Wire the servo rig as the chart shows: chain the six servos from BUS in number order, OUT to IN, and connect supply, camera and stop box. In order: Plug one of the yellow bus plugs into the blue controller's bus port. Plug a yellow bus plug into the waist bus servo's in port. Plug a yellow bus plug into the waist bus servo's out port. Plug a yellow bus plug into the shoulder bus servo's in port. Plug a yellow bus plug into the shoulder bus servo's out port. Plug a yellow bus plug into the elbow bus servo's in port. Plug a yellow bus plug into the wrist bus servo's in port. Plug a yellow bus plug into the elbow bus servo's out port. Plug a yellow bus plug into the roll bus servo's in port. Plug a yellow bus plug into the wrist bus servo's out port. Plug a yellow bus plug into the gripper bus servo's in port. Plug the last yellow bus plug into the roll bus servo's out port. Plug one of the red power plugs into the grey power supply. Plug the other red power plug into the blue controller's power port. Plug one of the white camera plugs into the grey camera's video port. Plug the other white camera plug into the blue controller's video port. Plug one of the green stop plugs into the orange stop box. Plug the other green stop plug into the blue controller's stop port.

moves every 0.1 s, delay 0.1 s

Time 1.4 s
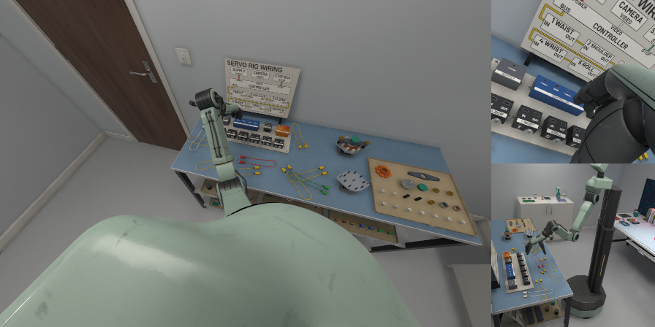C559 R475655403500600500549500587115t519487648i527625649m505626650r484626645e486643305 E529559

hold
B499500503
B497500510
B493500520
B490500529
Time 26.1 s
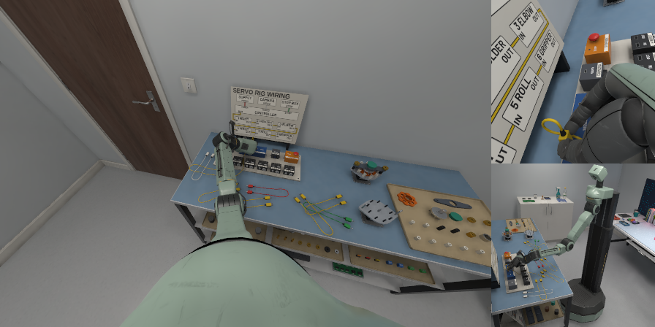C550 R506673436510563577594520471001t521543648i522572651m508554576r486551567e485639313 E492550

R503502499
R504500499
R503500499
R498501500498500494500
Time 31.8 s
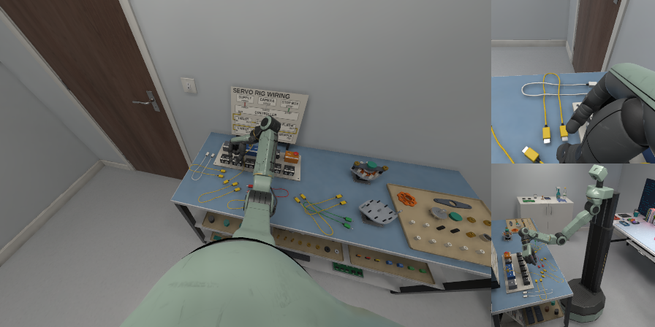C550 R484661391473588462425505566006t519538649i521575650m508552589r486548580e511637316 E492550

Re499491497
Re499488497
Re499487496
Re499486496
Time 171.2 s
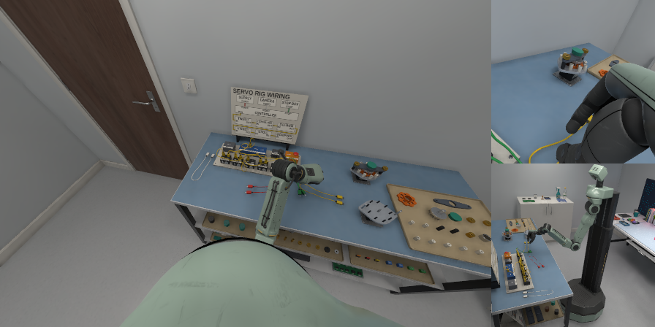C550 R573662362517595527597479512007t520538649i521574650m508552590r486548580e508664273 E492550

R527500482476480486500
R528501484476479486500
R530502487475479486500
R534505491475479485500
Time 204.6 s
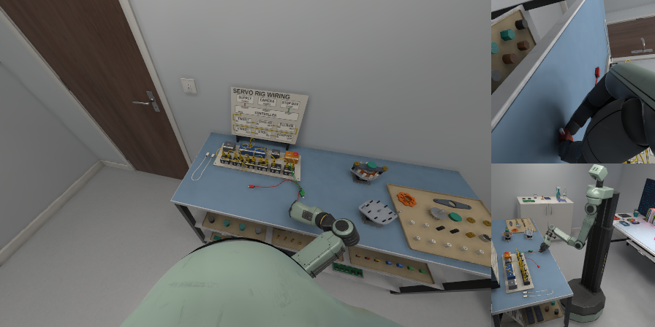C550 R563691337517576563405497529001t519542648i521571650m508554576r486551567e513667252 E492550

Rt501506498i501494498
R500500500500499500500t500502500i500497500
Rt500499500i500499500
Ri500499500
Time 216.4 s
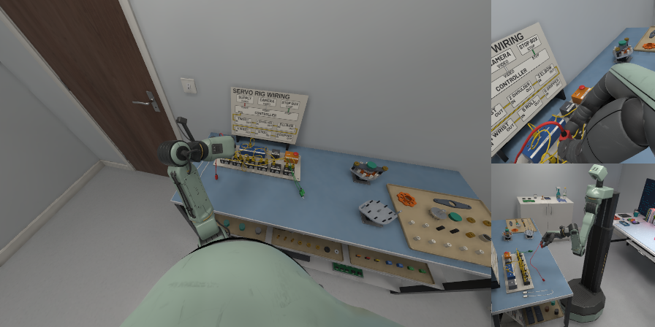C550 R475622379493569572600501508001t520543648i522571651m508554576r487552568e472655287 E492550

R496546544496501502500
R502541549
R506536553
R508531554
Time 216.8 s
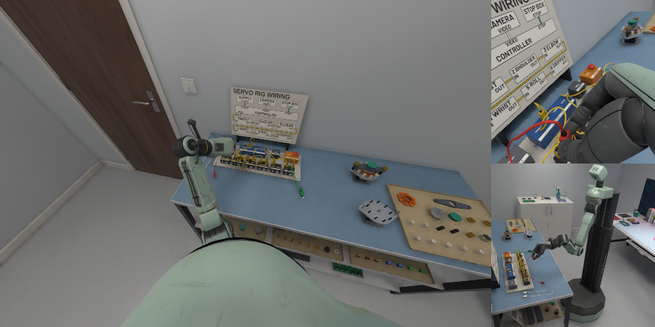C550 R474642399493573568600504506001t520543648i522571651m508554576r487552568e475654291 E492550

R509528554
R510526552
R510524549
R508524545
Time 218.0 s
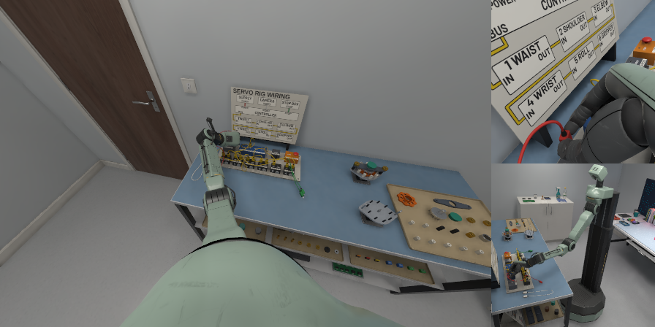C550 R478669443493573568600504506001t520543648i522571651m508554576r487552568e476634316 E492550

Rt503509498i500490497
Rt503510497
hold
Rt501511497
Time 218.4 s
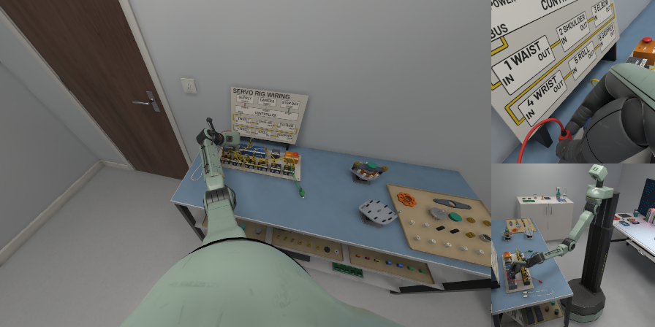C550 R478670443493573568600504507002t522542649i521572651m508554575r487552568e476634316 E492550

hold
hold
hold
hold
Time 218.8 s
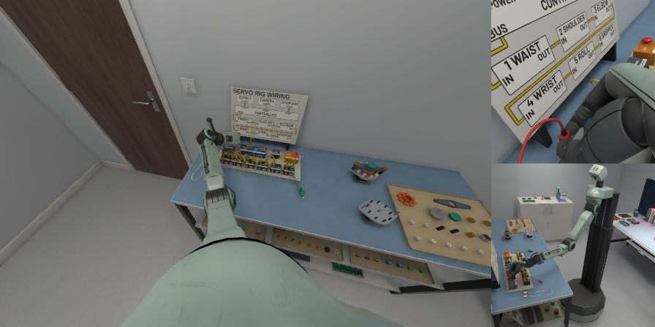C550 R478670443493573568600504507002t522542649i521572651m508554575r487552568e476634316 E492550

hold
hold
hold
hold
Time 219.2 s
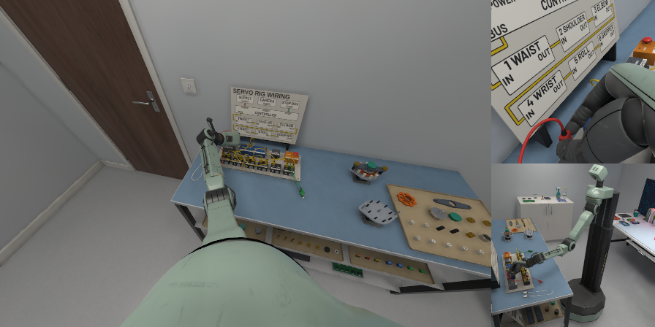C550 R478670443493573568600504507002t522542649i521572651m508554575r487552568e476634316 E492550

hold
hold
Rt500510497i502489497
hold
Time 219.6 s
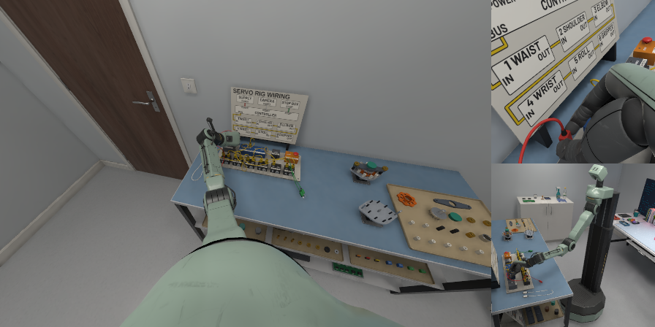C550 R478670443493573568600504507002t522542649i521572651m508554575r487552568e476634316 E492550

hold
hold
hold
hold
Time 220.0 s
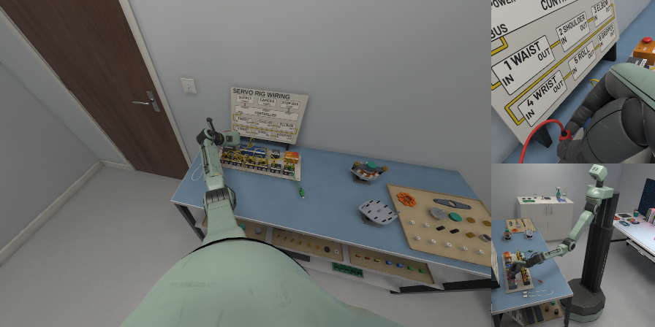C550 R478670443493573568600504507002t521542649i521572651m508554575r487552568e476634316 E492550

hold
hold
hold
hold
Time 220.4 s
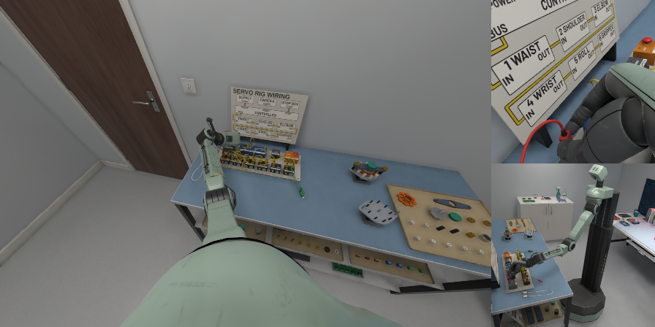C550 R478670443493573568600504507002t521542649i521572651m508554575r487552568e476634316 E492550

hold
hold
R494504501502498496500
R488507502504497492500
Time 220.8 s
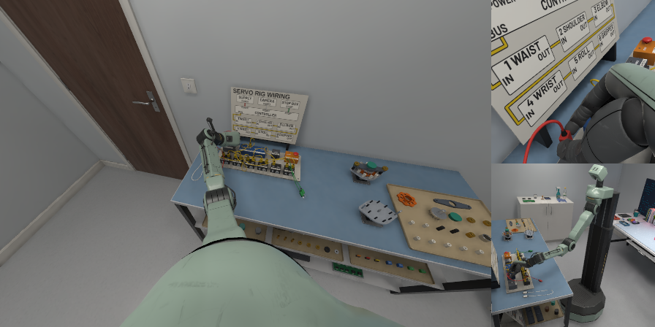C550 R478670443493572569600503507002t521542649i521572651m508554575r487552568e476634316 E492550

R488510501504497493500i501488496
R492509501503498495500
R496507500t500509497i501489497
R500504500t500510497
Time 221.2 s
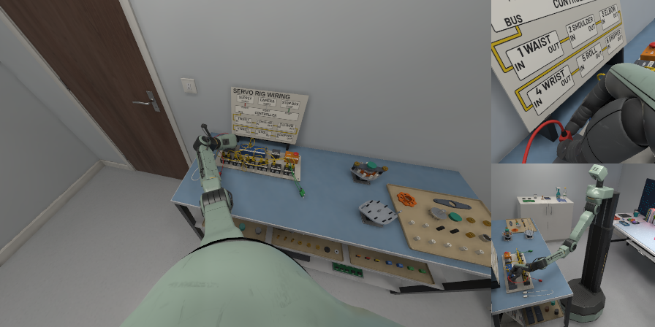C550 R474674444497570572599493511002t520542649i521571651m508554575r487552568e473635315 E492550

R500503500i502490497
Rt501510497
R498500500
R499501500
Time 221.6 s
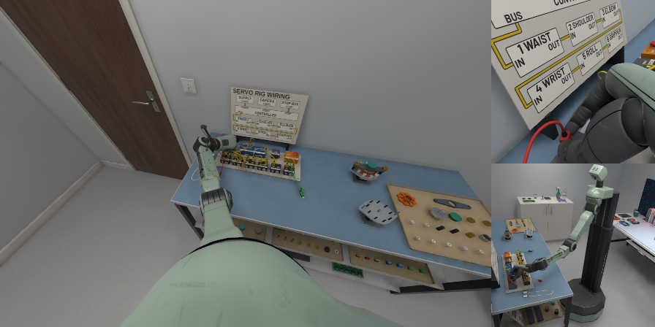C550 R473675444497569572599493511002t520542649i522571651m508554575r487552568e473634315 E492550

R501502501
hold
R501504500t502511497
R500505499t502513496i501488496
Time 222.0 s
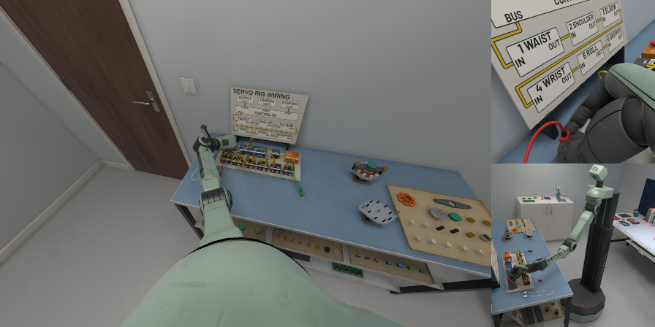C550 R473675444497569572599493511002t520542649i522571651m508554575r487552568e472634316 E492550

R500505499t502515495i502486495
Rt501517495i502484495
Rt502518494i503482494
Rt502520494i503480493
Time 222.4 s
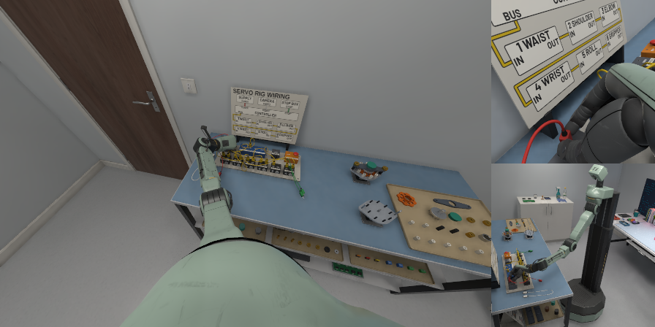C550 R473675444497569572599493511001t520542649i522572651m508554575r487552568e472634315 E492550

hold
Rt502523492i504476491m500500501
R501505501498500501500t503531487i505468486
R502506502t503532486i505467485
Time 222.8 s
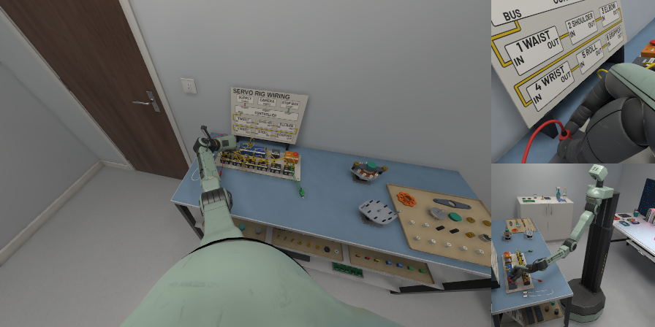C550 R473675444497569572599493511001t520543649i523571651m508554576r487552568e472634315 E492550

R502508502498500501500
R501509501
R501510500
R501511501
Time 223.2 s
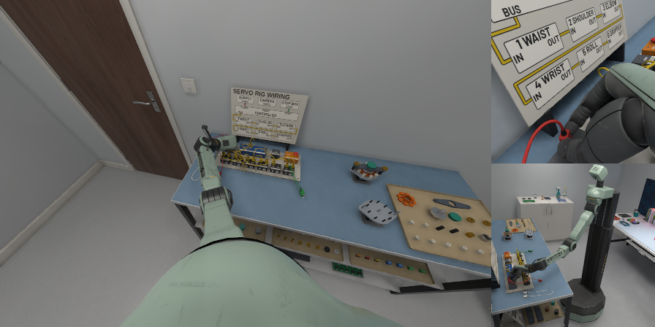C550 R473676445496570571599495511000t521543648i523571651m508554576r487552568e473633317 E492550

R501513501
R501513501
hold
hold
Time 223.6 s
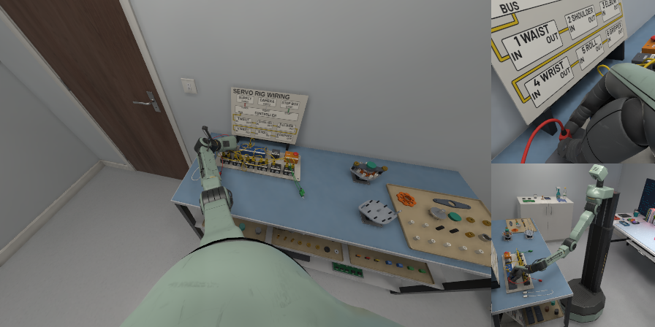C550 R473677445496570571599495511000t521543648i523571651m508554576r487552568e473633317 E492550

R500505501499500500500t502516495i502483494
R500501500500500500500t500501500i500499500
R500500499t500499500i500501500
R500499498
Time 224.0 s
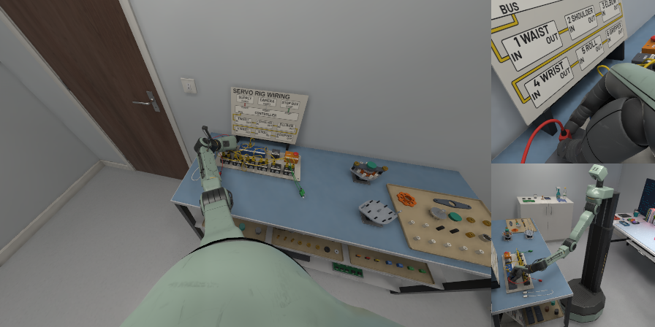C550 R473677444496570572599495511002t521542649i523573651m508554576r487552568e473634316 E492550

R501497496t500500499i500500499
R501492493t500500499i500500499
R501482488t500497500i500503500
R500474482m500499502r500499502
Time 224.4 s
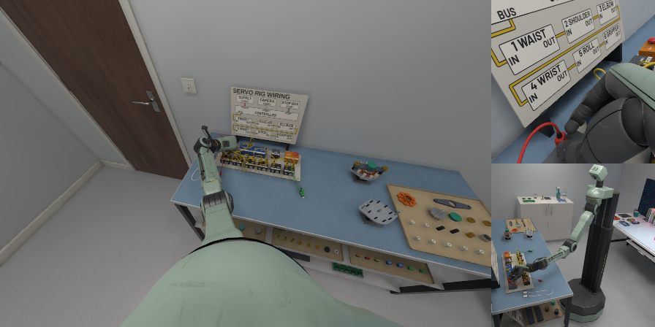C550 R474674441496570571599495511003t521541648i523573650m508554576r487552568e473636313 E492550

R498473473499501501500t499497500i499501500m500499507r500498506
R496474466498503501500t499499500r500497508
R492481458497504501500m500501506r500498508
R487490448496505501500m500501505r500499506
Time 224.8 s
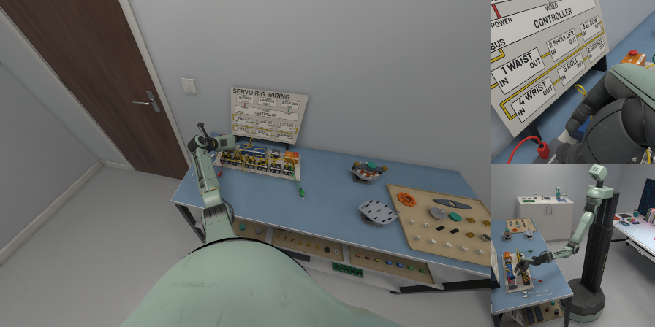C550 R472663428496571570600497509007t520538648i522575650m508553582r487549574e474644305 E492550

R485497441496506502500i499499500m500501504
R485500440495506502500r500500502
R485500440494506503500m500500502
R484500441494507503500
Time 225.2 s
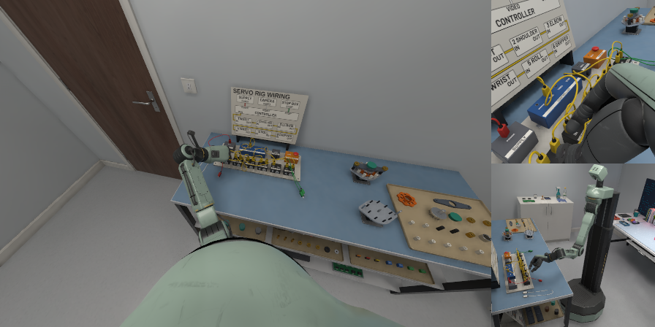C550 R466661402499575566600500501007t520538649i521575650m508554587r487549579e473653292 E492550

R485504441495506502500m500499502
R485510442497504502500
R490524460496504502500
R496541488494506502500m500500501
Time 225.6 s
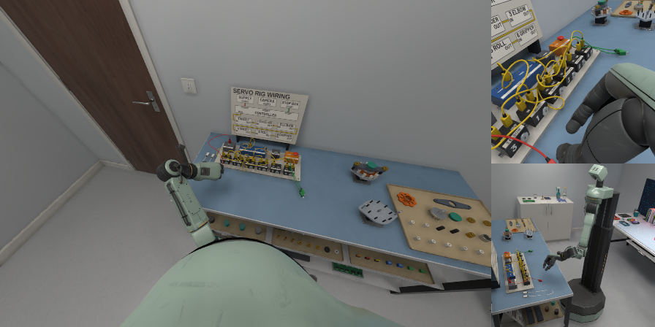C550 R460664377501579562600504493007t520538649i521574650m508553589r487549579e473659279 E492550

R500546507494506502500
R501538511496504501500
R501522507
R500507501499500501500
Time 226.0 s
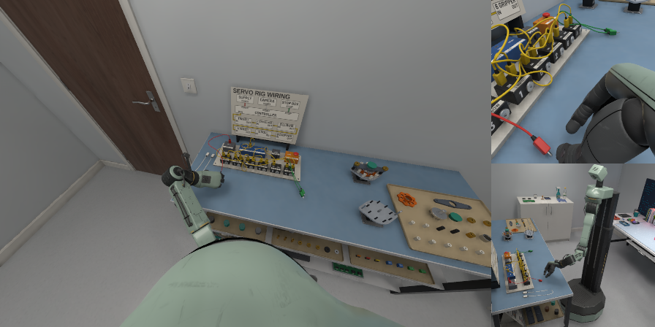C550 R460682378504583556599505486007t520538649i521574650m508553590r487549579e473659277 E492550

R500500499
hold
hold
hold
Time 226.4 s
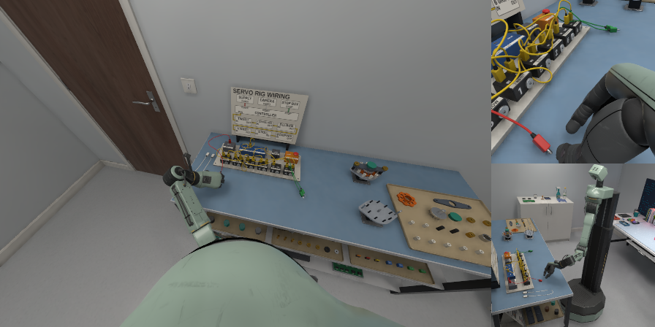C550 R460683378503583556599506486007t520538649i521574650m508553590r487549579e473659278 E492550

R500503509504510499500t500499500i500501500
R499506518508520497500
R498507519508521497500
R498508516507519498500
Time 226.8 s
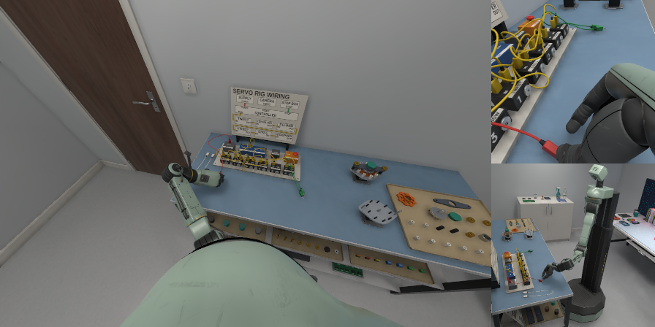C550 R460684384517578560595505468008t520537649i521575650m508553590r487549579e469656284 E492550

R499508514507517498500
R500511511504510499500
R501515507501503500500
R501511504
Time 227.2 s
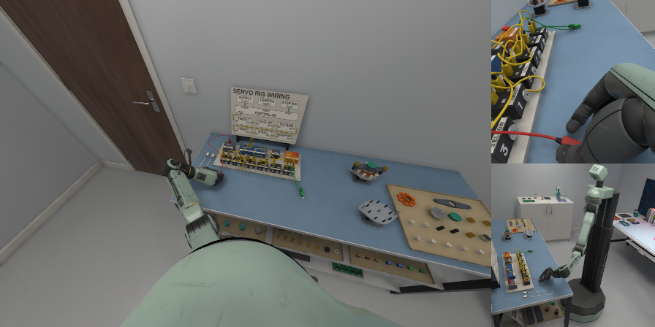C550 R461689389531572561586506450008t520537649i521575650m508553590r487549579e462647295 E492550

R500503502500500501500
hold
hold
Rt499501500i500497500
